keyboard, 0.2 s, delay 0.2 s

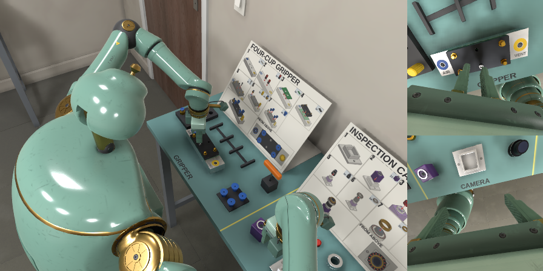R 184 832 371, -1 100 0, 50 0 -87, 110. L -15 951 879, 0 100 0, -4 0 -100, 22. Base. Camera 1828, 0 73 68, 100 0 0

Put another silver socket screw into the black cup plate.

L> a5 f1 w32 q24
